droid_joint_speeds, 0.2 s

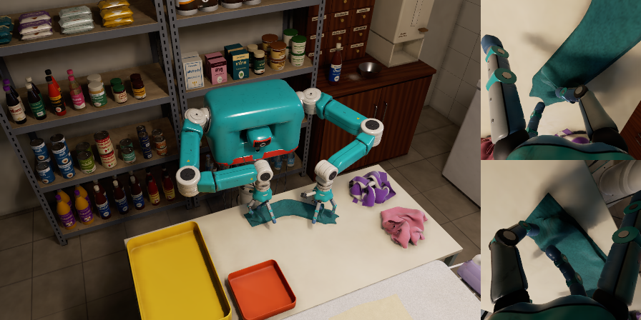R joints 75 34 -70 110 79 -92 -13, 381 -73 46, 0 0 -100, -19 98 0, 17, tips 0 -48 120, 101 0 104, 0 -18 105, -101 0 103. L joints 78 48 -76 102 -94 83 -62, 452 166 44, 0 0 -100, -67 -74 0, 34, tips 0 -2 118, 94 0 110, 0 -49 125, -97 0 107. Torso joints 405. Base. Camera 1488 -460 1307, -74 20 -64, 28 96 -2

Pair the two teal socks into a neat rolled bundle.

[0.02, 0.01, 0.02, 0.02, 0.03, -0.02, 0.01, 0.87, 0.000, 0.000, 0.000, 0.000, 0.000, 0.000, 0.000, 0.000, 0.000, 0.000, 0.000, 0.000, 0.01, 0.02, 0.02, 0.01, 0.02, 0.02, -0.01, 0.68, 0.000, 0.000, 0.000, 0.000, 0.000, 0.000, 0.000, -0.020, -0.007, 0.000, 0.000, 0.000, 0.000, 0.000, 0.000, 0.00]
